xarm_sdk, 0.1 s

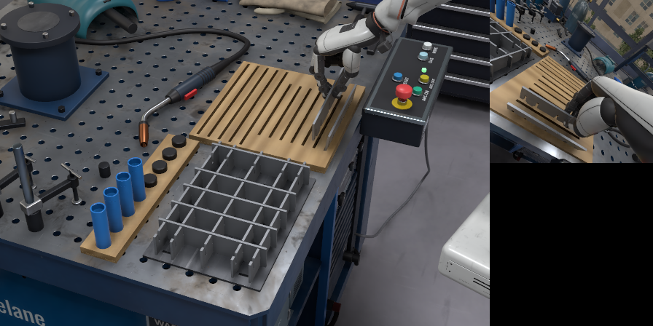R 622 -87 88, 4 1 -100, 95 30 4, 0, tips 21 56 176, 33 76 179, 8 76 177, -14 58 84, -30 57 76. Base. Camera -189 1246 1129, 49 -60 -63, -78 -63 0
arm.set_servo_cartesian([622.1, -87.5, 88.1, 177.6, 0.4, 107.2])
arm.set_gripper_position(0)
arm.move_thumb(21.3, 55.9, 176.4)
arm.move_index(33.2, 76.0, 178.6)
arm.move_middle(8.2, 76.0, 177.3)
arm.move_ring(-14.1, 57.9, 84.3)
arm.move_little(-30.4, 57.4, 76.1)
base.move(0.0, 0.0, 0.0)

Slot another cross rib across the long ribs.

arm.set_servo_cartesian([622.5, -87.4, 97.2, 176.6, -0.1, 107.2])
arm.move_thumb(24.6, 86.1, 164.1)
arm.move_index(29.5, 59.0, 171.6)
arm.move_middle(7.5, 62.3, 170.5)
arm.move_ring(-14.1, 58.9, 80.3)
arm.move_little(-30.4, 58.4, 73.1)
base.move(-0.2, -0.1, 0.0)
